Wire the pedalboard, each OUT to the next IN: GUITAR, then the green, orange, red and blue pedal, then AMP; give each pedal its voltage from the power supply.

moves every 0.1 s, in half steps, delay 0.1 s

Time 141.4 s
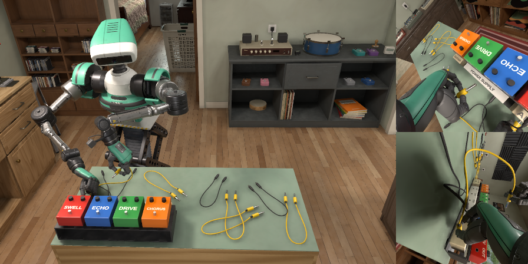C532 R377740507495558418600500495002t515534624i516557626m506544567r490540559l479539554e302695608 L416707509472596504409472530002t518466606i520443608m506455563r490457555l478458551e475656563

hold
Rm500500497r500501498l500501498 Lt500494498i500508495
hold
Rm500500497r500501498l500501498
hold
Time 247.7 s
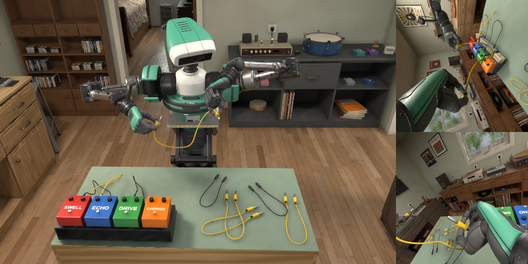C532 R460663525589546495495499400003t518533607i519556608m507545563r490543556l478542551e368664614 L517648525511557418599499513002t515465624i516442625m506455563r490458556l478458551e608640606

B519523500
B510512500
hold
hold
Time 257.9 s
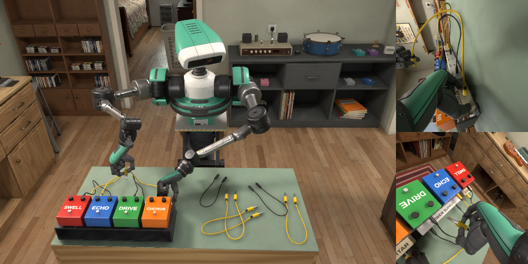C532 R424708508528596500406528480002t517534606i519557608m507545563r490543556l478542551e389660586 L462739497493558419600500492020t516483624i516439624m507456567r490460559l479461553e563675556

Lt500494500i500496500r500500504
Lt500499500i500501500m500500502r500500502l500500502
Lr500500502l500500502
Lt500502500i500502500m500499501r500500502
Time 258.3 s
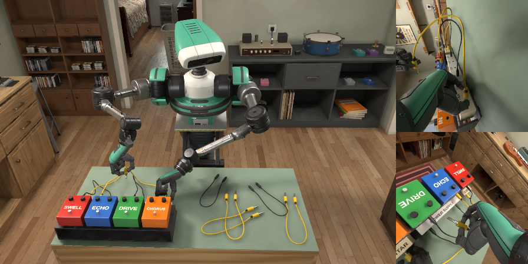C532 R424707508528596500406528480002t517534606i519557608m507545563r490543556l478542551e389660586 L461739500493558419600500491015t515473624i515430626m507457573r490460564l479461558e563675556

Lt500501500l500500501
hold
hold
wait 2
L502504509499496498500
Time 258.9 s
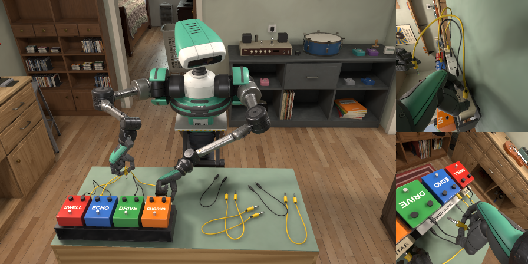C532 R424707508528596500406528480002t517534606i519557608m507545563r490543556l478542551e389660586 L461739499493558419600500491016t515475624i515431626m507456574r490460566l478461559e563675556

L506506516496494498500
L504504515
hold
hold
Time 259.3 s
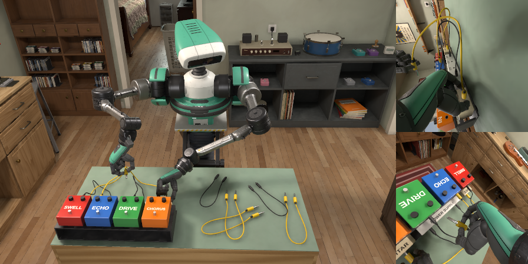C532 R424707508528596500406528480002t517534606i519557608m507545563r490543556l478542551e389660586 L462740502495557418600500494016t515475624i515431626m507456574r490460566l478461559e564677556

Rt501505497
hold
hold
L498500501501498502500
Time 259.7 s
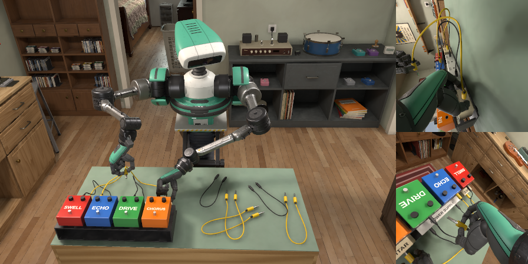C532 R424707508528596500406528480002t518533606i519557608m507545563r490543556l478542551e389660586 L462740502495557418600499494016t515475624i515431626m507456574r490460566l478461559e564677556

L496500501t500497500i500503500
Lt500495500i500506500
hold
Lt500496500i500506500
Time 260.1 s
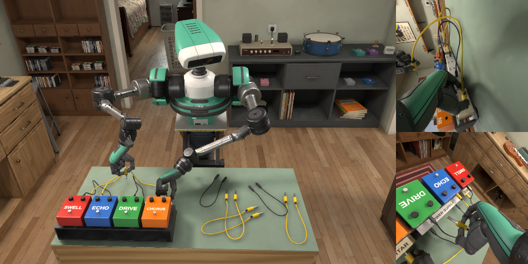C532 R424707508528596500406528480002t518533606i519557608m507545563r490543556l478542551e389660586 L461740502496557418600500495009t515470624i515436626m507456574r490460566l478461559e563678556

Lt500496500i501506500
Lt500496500i501506500
Lt500496500i501506500
Lt500498499i500504499
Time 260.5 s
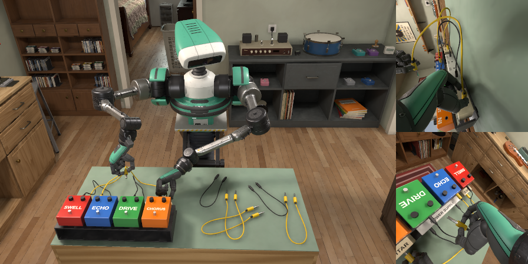C532 R424707508528596500406528480002t518533606i519557608m507545563r490543556l478542551e389660586 L461740502495557418600500495004t515467625i516441626m507456574r490460566l478461559e563678556

Lt500492497i501509496m500500498r500499498l501500499
Lt501487495i502513494m500500497r500500497l501500497
Lt501486495i502514494m500500497r500500497
Lm500500497r500500497l501500497
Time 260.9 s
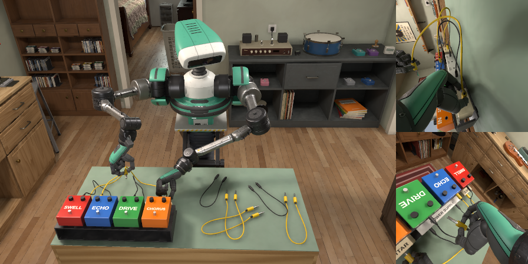C532 R424707508528596500406528480002t518533606i519557608m507545563r490543556l478542551e389660586 L461740502496557418600500495002t515466624i516443625m507456572r490460563l479461557e563678556

Lm500500497r500500497
Lm500500497r500500497l500499498
Lt502487496m500500497r500500497l500500498
hold
Lm500500497r500499498l500499498
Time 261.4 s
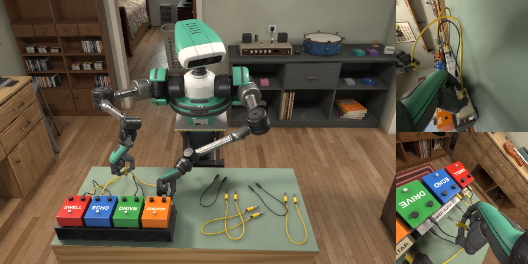C532 R424707508528596500406528480002t518533606i519557608m507545563r490543556l478542551e389660586 L461740502496557418600500495002t515466624i516443625m507456567r491460558l479460553e563678556

hold
Lm500500497r499499498
Lt502484495i503516494m500500497r499499499l500499499
L500498494t503479493i504520492m500499498e493492498
L499498490499498498500t503479492i504521491r500498499l500499499
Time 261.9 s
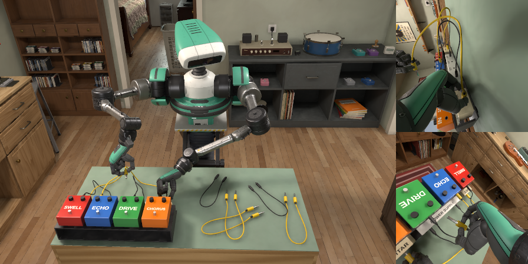C532 R424707508528596500406528480002t518533606i519557608m507545563r490543556l478542551e389660586 L461740501495557418600500495001t516465624i519443625m507455563r490459557l478459552e563677556

L500498484i501522490
L499500480
L499498472i503521491
L501498467498498501500
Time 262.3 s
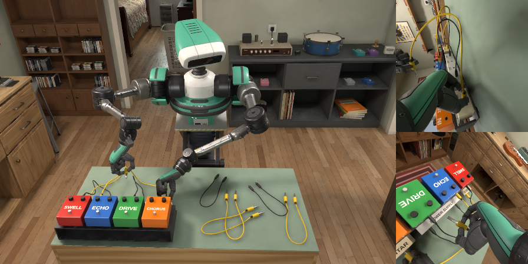C532 R424707509528596500406528480002t518533606i519557608m507545563r490543556l478542551e389660586 L460740501496558418600500495002t517467624i516444625m507455563r490457556l478458551e561676556

hold
L503498482
hold
hold
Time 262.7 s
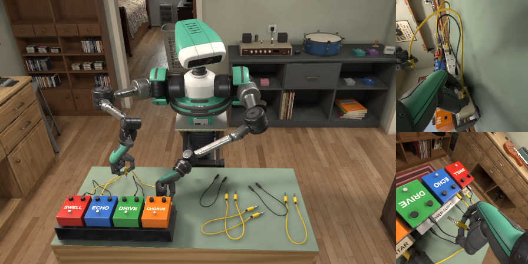C532 R424707508528596500406528480002t518533606i519557608m507545563r490543556l478542551e389660586 L460740498496557418600500495002t518467624i516445625m507455563r490457556l478458551e561677555

Lt499478492i503519492
Ri501491495
Rt501507496i502489494 Lt498480493i500517493
L500500494t498483494
Rt501508496i501489493 Lt501493498i498507497
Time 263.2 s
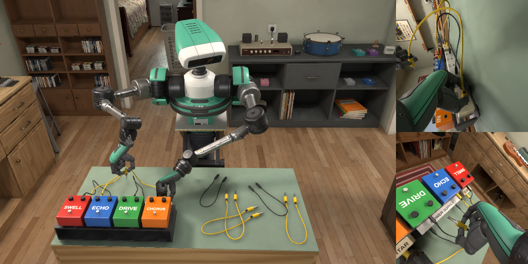C532 R424707508528596500406528480002t518534606i520556608m507545563r490543556l478542551e389660586 L461740498497557418600500496000t516465623i523446625m507455563r490457556l478458551e561677556

L499492496t504501500i506501500
L500490497t504501500i506500500
L500494500
Li501500500
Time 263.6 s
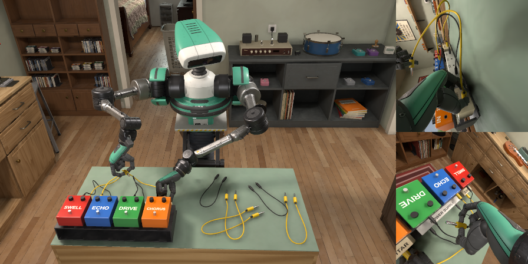C532 R424707508528596500406528480001t517534606i525555608m507545563r490543556l478542551e389659586 L461740498497557418600500496003t518467624i524444626m507455563r490457556l478458551e561677556

Lt499502500i499496500m500501502r500501501l500501501
Rt504508496i496490493 Lt498509500i497489500m500501505r500502504l500500503
Lt497510501i494488500m500500506l500501504
Lt498505501i494493500m499500506r500501507l501503504
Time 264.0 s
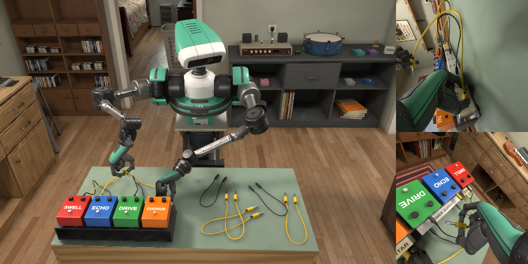C532 R424707508528596500406528480002t517534607i525555608m507545563r490543556l478542551e389660586 L461740498497557418600500496012t517473624i523436626m507456566r490459559l478459553e561677555

Lt499500500m499500505l501502504
L501488507t499498500i497500500m500501504r500500504l501501504
L501472517i497500500m500501503r500500502
R503500500500500503500 L508450525
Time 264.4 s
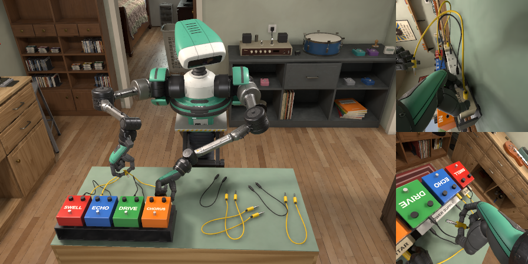C532 R424707508528596500406528480002t518534607i524556608m507545563r490543556l478542551e389660586 L461737499496557418600500496016t515475625i516432626m506456573r490460565l479461559e562675555

R507502502500502506500 L518434524503500503500r500500501l500500501
R518506503499506517500 L542426509506500510500e559448508
R528512502496512529500t504508495i497489493 L572424489510500518500
R538514502497516539500 L592426469514502522500
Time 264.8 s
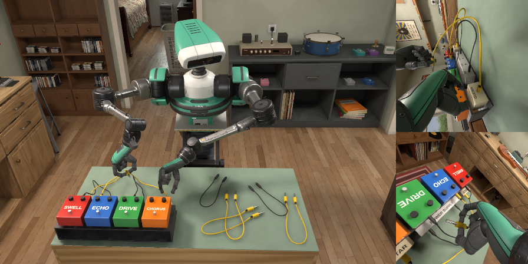C532 R426709508520598499403519483002t518534607i524556608m507545563r490543556l478542551e391659584 L467724502493559419600505496016t515475625i515431626m506457574r490460566l479461560e569668556

R543518501498518544500e564486446 L600430460515502527500
R543520501496518545500i502491495e578470444 L600436457513500528500
R539522503499518545500e587470447 L601438459512500527500
R538528502502518546500e604482446 L601438456511502528500
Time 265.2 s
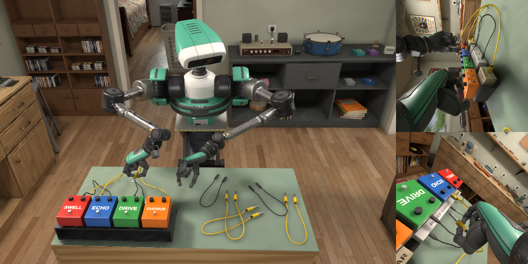C532 R434714508484599496401483497002t522533606i519556608m507545563r490543556l478542551e409655571 L490709493479564426596527496016t515475625i515431626m506457574r490460566l479461560e594659566

R537536497503516544500t499508496e618488450 L602442453511502528500
R530546485502512533500e602506463 L576468454508500522500
R516562476500508518500e575534473 L543510461505500512500
R503554469 L512528468
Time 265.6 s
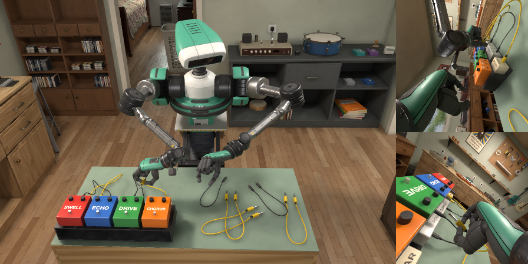C532 R439721507461592500408461506002t522533606i519556608m507545563r490543556l478542551e426654563 L505702486469564430591541497016t515475625i515431626m506457574r490460566l479461560e601655572

R496534467 L501526476
R496512477 L498514488500498500500
R499502493
hold
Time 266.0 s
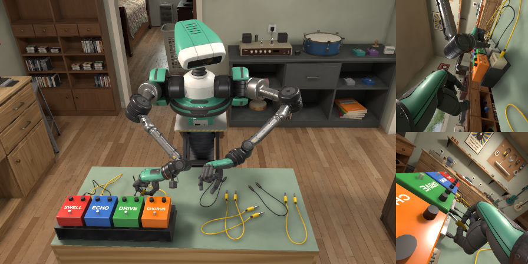C532 R439728501460591500409460507002t522533606i519556608m507545563r490543556l478542551e434661561 L505706481469564430591542498016t515475625i515431626m506457574r490460566l479461560e599659570

Rt498508496i502490494
R500500500
hold
hold
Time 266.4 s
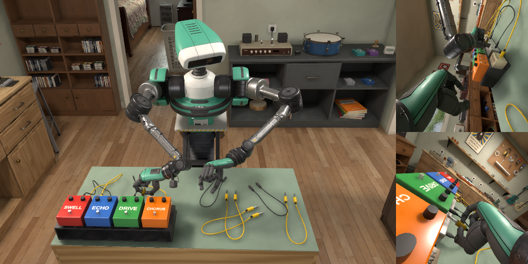C532 R439728501460591500409460506002t520534606i521556608m507545563r490543556l478542551e434661561 L506706481469564430591542498016t515475625i515431626m506457574r490460566l479461560e600660570

R498500501 L499498498
hold
hold
hold
R500500500504504502500t501509495i500488492
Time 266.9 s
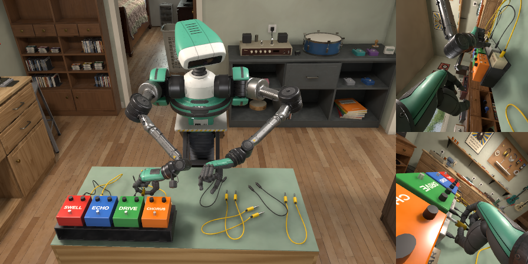C532 R439728501460592500409460506002t519534606i521556608m507545563r490543556l478542551e434661561 L505706481469564430591542498016t515475625i515431626m506457574r490460566l479461560e599659570

R500500500508510501500t501510494i500487491
R502500499508510501500t501511494
R500500500506508500500
R500500500504504499500
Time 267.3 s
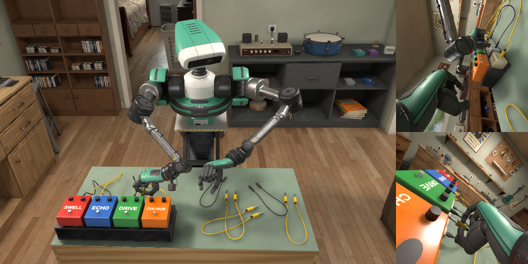C532 R439728501459591506409459509002t519534606i520556608m507545563r490543556l478542551e437663560 L505706481469564430591542498016t515475625i515431626m506457574r490460566l479461560e599659570

hold
hold
hold
R499498498498494501500
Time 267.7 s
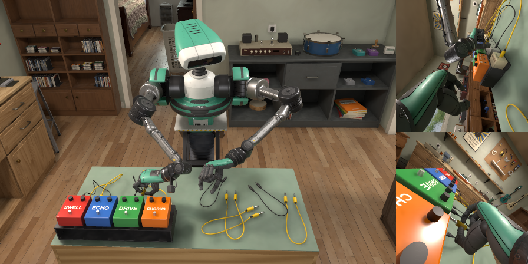C532 R439728501460591509409459510002t519534606i520556608m507545563r490543556l478542551e438664560 L505706481469564430591542498016t515475625i515431626m506457574r490460566l479461560e599659570

R499498496496490501500
R499498493497492500500
R499498493
R499498490
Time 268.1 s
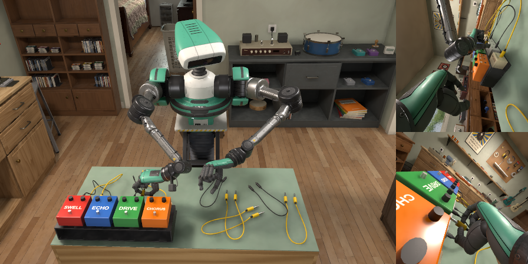C532 R439728500459591505409459506002t519534606i520556608m507545563r490543556l478542551e437663560 L505706481469564430591542498016t515475625i515431626m506457574r490460566l479461560e599659570

R499498490
hold
hold
hold
hold
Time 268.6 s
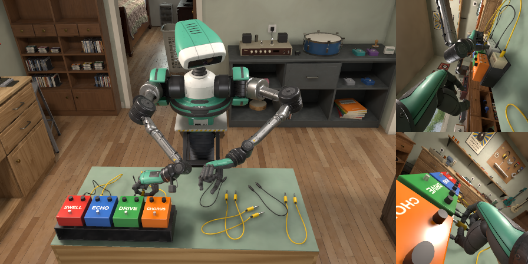C532 R439728498459591505409459506002t519534606i520556608m507545563r490543556l478542551e438663560 L505706481469564430591542498016t515475625i515431626m506457574r490460566l479461560e599659570

hold
R501500492t501512494i502486491
R500500484t501513493i502485489
R500500482
R499500480
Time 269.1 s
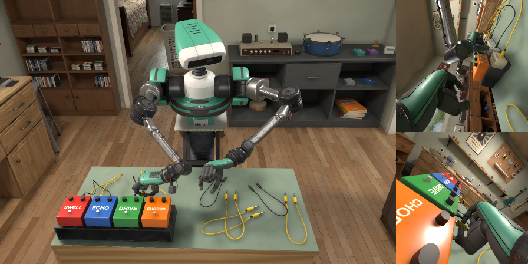C532 R439728497459591505409459506002t518534606i519556608m507545563r490543556l478542551e439664560 L505706481469564430591542498016t515475625i515431626m506457574r490460566l479461560e599659570

R498498476
R498500476
R498500476i504484489
R499500474 L500502497
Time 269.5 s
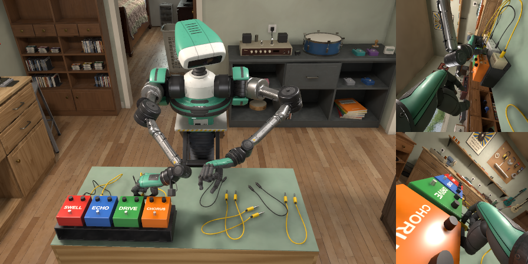C532 R438728493459591505409459506002t517534606i519556608m507545563r490543556l478542551e444668560 L505706482469564430591542498016t515475625i515431626m506457574r490460566l479461560e599659570

R499500480
hold
hold
hold
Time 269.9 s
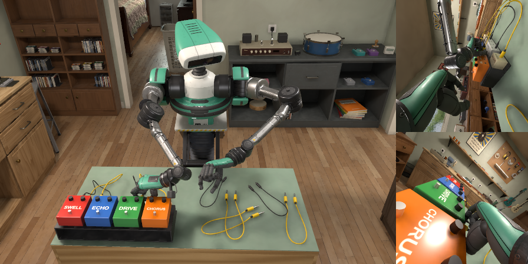C532 R438728491459591505409459506002t516534606i518556608m507545563r490543556l478542551e446669560 L505706482469564430591542498016t515475625i515431626m506457574r490460566l479461560e599659570

R499500493t504511495i503486490
Rt503507497i502490494
R499500496t501502499i501496498
R500500497t500499500i500501500
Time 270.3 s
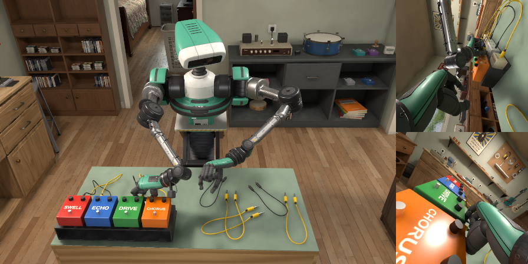C532 R438728491459591505409459506002t517534606i518557608m507545563r490543556l478542551e446669560 L506706481469564430591542498016t515475625i515431626m506457574r490460566l479461560e599659570

R500502500
R498502501500502500500
Rt500499500
Rt500496500i500503499
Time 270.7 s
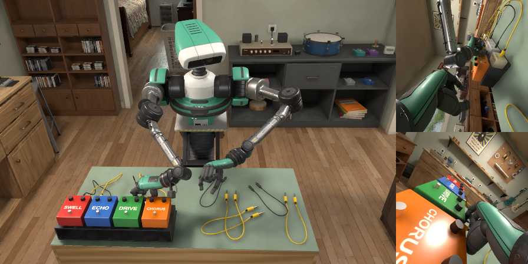C532 R438728491459591505409459507004t516533606i518559609m507545563r490543556l478542551e445668560 L506706481469564430591542498016t515475625i515431626m506457574r490460566l479461560e599659570

Rt500491501i499509499m500499505r500499502l500500502
Rt501491501i499509499m500499506r500498506l501498505
Rt501498500i499505500m500500506r500499505l501497505
R503496500t501503499i500500501m500500506r500497504l501498505 L501498502
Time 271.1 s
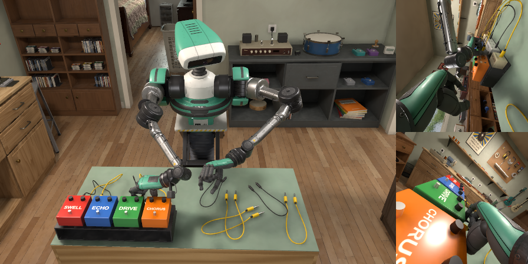C532 R438728491459591505409459507017t517524607i517567607m507544568r490541560l478541554e445669560 L505706481469564430591542498016t515475625i515431626m506457574r490460566l479461560e599659570

R507478502i500499500m500499505r500498504l500500503 L505494506504496499500
R511456501t500502500i500499500m500499504l500500502e504468502 L513490512509490498500
R516434500l500500502 L520486520513482497500
R518418500500498500500r500501501 L526482525516476497500
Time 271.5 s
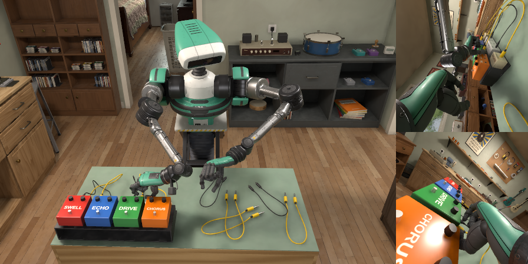C532 R440720491459591505409459507012t517528606i517566608m507543574r490539564l478539559e446663560 L508705483475568431591541507016t515475625i515431626m506457574r490459566l479461560e601655572

R514406507499490498500r500501501 L536476533523468496500
R506404513499478496500r500501501 L541472539529464497500
R498426525499464493500 L541472539528462499500
R496452535499452490500r500500501e403422540 L540474534527464501500e516466531
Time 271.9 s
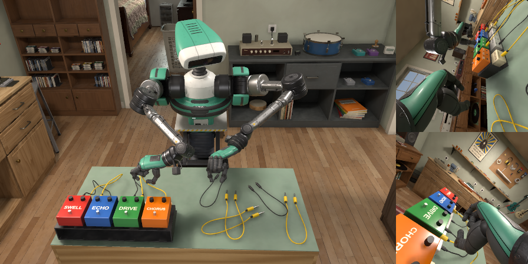C532 R443703493461592500408461496012t517528606i517566608m507543574r490540565l478539560e440652562 L516700490489579439587537532016t515475625i515431626m506457574r490459566l479461560e604646577

R495468541500444487500e398432550 L540478534525466502500e522488529
R497474542500442487500 L538476536525466502500e526502528
R498476544502440487500 L538476536525466505500e526514525
R498476544505440488500 L540474534525466508500
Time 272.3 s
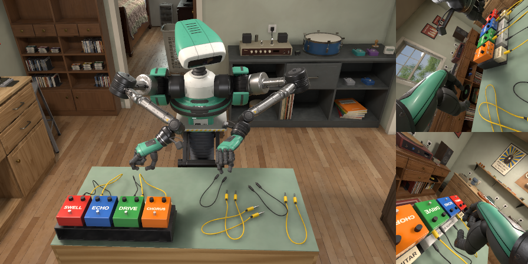C532 R442696502474595483416469455012t517528606i517566608m507543574r490540566l478539560e413636575 L526695499502590456572529562016t515475625i515431626m506457574r490459566l479461560e610644585

R496476545505440488500 L540474534526466509500
R495474544505440488500e405500583 L540472534525466511500
R495474541507440489500 L541474533523464512500
R497474539509440489500 L543476532522464513500
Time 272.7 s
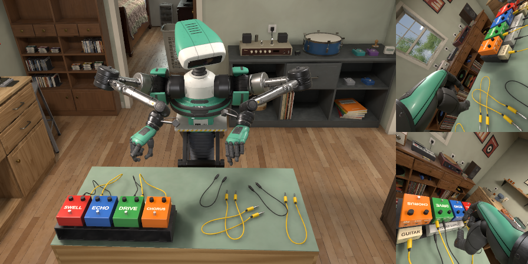C532 R442690511490597479442478421012t517528606i517566608m507543574r490540566l478539560e393636592 L535690507503596473552522583016t515475625i515431626m506457574r490459566l479461560e614644591

R496476538511440491500 L543476529520466514500
R494476536511440491500 L540476529520466514500
R494478534509444492500 L539476527519468516500
R495478531508448494500 L536480527516470515500
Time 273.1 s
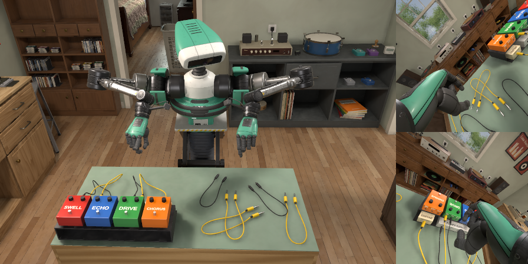C532 R441685519504599485480486403012t517528606i517566608m507543574r490540566l478539560e380645607 L543686514497599487527514595016t515475625i515431626m506457574r490459566l479461560e618646598

R498482525509458495500e481520537 L531484524512476514500
R499486517507468496500 L524488516508482509500
R499492508504482499500 L515492508505490506500
hold
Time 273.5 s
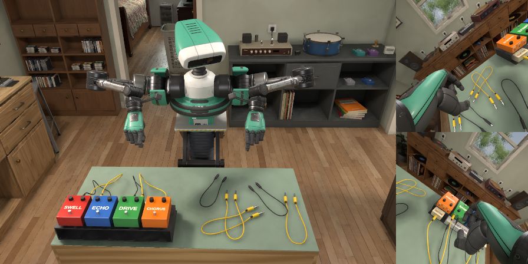C532 R441683523509599491504491401012t517528606i517566608m507543574r490540566l478539560e377649613 L548683519490599492513509599016t515475625i515431626m506457574r490459566l479461560e621648602

hold
R500500500500500500500
hold
hold
hold
